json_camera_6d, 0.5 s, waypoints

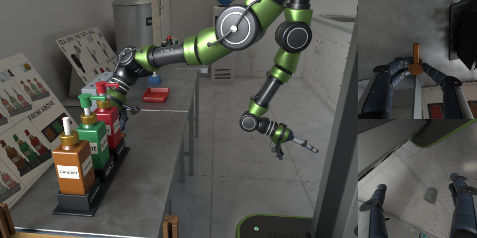R 472 135 1185, 67 64 36, -62 22 75, 126, tips 0 -75 146, 12 74 147, -12 74 147. L -214 42 939, -19 84 51, -49 37 -79, 14, tips 0 16 144, 12 -17 147, -12 -14 146. Base. Camera 1217, -2 -91 -41
{"right": {"position": [0.472, 0.135, 1.185], "rotation": [-0.405, 0.732, -0.548, -0.617, 0.223, 0.755], "gripper": 0.126, "thumb": [0.000, -0.075, 0.146], "index": [0.012, 0.074, 0.147], "middle": [-0.012, 0.074, 0.147]}, "left": {"position": [-0.214, 0.042, 0.939], "rotation": [0.850, 0.403, -0.339, -0.490, 0.366, -0.791], "gripper": 0.014, "thumb": [0.000, 0.016, 0.144], "index": [0.012, -0.017, 0.147], "middle": [-0.012, -0.014, 0.146]}, "base": [0.000, 0.000, 0.000]}

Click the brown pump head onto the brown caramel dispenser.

{"right": {"position": [0.472, 0.135, 1.185], "rotation": [-0.405, 0.733, -0.547, -0.617, 0.223, 0.755], "gripper": 0.126, "thumb": [0.000, -0.075, 0.146], "index": [0.012, 0.074, 0.147], "middle": [-0.012, 0.074, 0.147]}, "left": {"position": [-0.205, -0.008, 0.928], "rotation": [0.844, 0.435, -0.312, -0.464, 0.303, -0.833], "gripper": 0.000, "thumb": [0.000, 0.000, 0.138], "index": [0.012, -0.001, 0.140], "middle": [-0.012, -0.001, 0.140]}, "base": [0.000, 0.000, 0.000]}
